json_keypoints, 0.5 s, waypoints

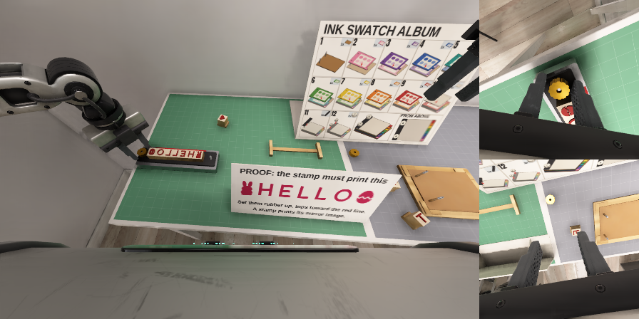R 355 -372 241, 0 0 -100, -3 -100 0, 47. L 362 282 45, 0 0 -100, 75 -66 0, 34. Base. Head 0 59. Camera 108 0 420, 52 0 -86, 0 -100 0
{"right": {"points": [354.7, -372.6, 361.0, 355.4, -338.4, 241.1, 353.6, -405.7, 240.8]}, "left": {"points": [362.4, 281.7, 165.0, 382.5, 263.9, 45.0, 342.3, 299.6, 45.0]}, "base": [0.0, 0.0, 0.000], "head": [0.001, 1.029]}

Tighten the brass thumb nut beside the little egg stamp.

{"right": {"points": [354.7, -372.6, 360.9, 355.5, -338.5, 241.1, 353.7, -405.8, 240.8]}, "left": {"points": [360.6, 283.3, 164.8, 386.8, 277.6, 44.8, 334.3, 288.9, 44.8]}, "base": [-0.1, 0.0, 0.000]}
